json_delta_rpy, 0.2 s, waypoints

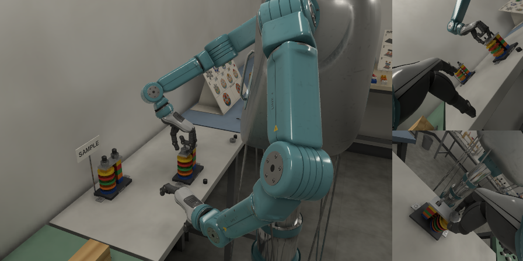R 353 -21 126, 0 1 -100, -100 0 0, 20, tips 15 22 124, 15 72 126, 6 43 74. L 274 250 82, 55 -33 -77, -66 40 -64, 96, tips 15 12 123, 21 -106 124, 4 -106 125. Base. Camera -36 970 710, 30 -85 -44, -94 -33 0

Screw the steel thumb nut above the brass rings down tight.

{"right": {"position": {"x": -0.1, "y": 0.0, "z": -0.1}, "grip": 0.14, "thumb": {"thumb_x": 0.0, "thumb_y": 4.5, "thumb_z": 0.0}, "index": {"index_x": 0.0, "index_y": -6.5, "index_z": 0.0}, "middle": {"middle_x": 0.0, "middle_y": 0.0, "middle_z": 0.1}}, "base": {"forward": -0.1, "left": 0.0, "turn_left": 0.0}}
